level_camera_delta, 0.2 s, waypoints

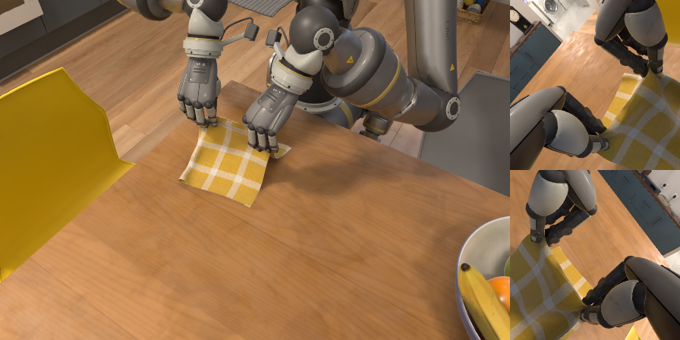R -68 495 542, 4 100 8, -16 9 -98, 0, tips 13 30 106, 19 42 105, 4 42 106, -11 38 103, -24 40 92. L 24 495 492, 5 100 8, 73 -9 68, 0, tips 13 -31 105, 18 -43 106, 4 -43 106, -11 -38 102, -23 -40 91. Camera 1338, 2 76 65, 100 -2 0

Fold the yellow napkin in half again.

R503467506506500497500t502521492i497490496m500493497r500500500l500500500 L503466507506500497500t502480492i499510496m500507497r500500500l500500500
